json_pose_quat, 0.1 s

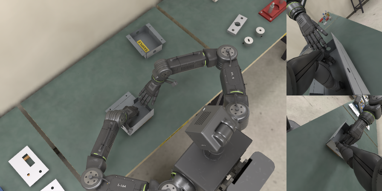R 455 -175 930, 1 -33 -94, 15 93 -32, 25, tips 46 87 63, 23 120 81, 3 129 85, -15 122 82, -34 104 71. L 469 -9 884, 0 -1 -100, -9 100 -1, 60, tips 12 -2 104, 17 -75 105, 3 -74 105, -10 -76 102, -23 -78 91. Base. Camera -41 461 2469, 31 -34 -89, -75 -66 -1
{"right": {"position": [0.455, -0.175, 0.930], "rotation": [0.017, 0.074, 0.983, -0.165], "gripper": 0.025, "thumb": [0.046, 0.087, 0.063], "index": [0.023, 0.120, 0.081], "middle": [0.003, 0.129, 0.085], "ring": [-0.015, 0.122, 0.082], "little": [-0.034, 0.104, 0.071]}, "left": {"position": [0.469, -0.009, 0.884], "rotation": [0.001, -0.044, 0.999, -0.003], "gripper": 0.060, "thumb": [0.012, -0.002, 0.104], "index": [0.017, -0.075, 0.105], "middle": [0.003, -0.074, 0.105], "ring": [-0.010, -0.076, 0.102], "little": [-0.023, -0.078, 0.091]}, "base": [0.000, 0.000, 0.000]}

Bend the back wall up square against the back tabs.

{"right": {"position": [0.456, -0.184, 0.926], "rotation": [0.016, 0.074, 0.983, -0.165], "thumb": [0.046, 0.087, 0.062], "middle": [0.003, 0.129, 0.086], "ring": [-0.015, 0.121, 0.083]}, "left": {"position": [0.469, -0.006, 0.868], "rotation": [-0.002, -0.045, 0.999, 0.000], "gripper": 0.058, "thumb": [0.012, -0.005, 0.105]}}
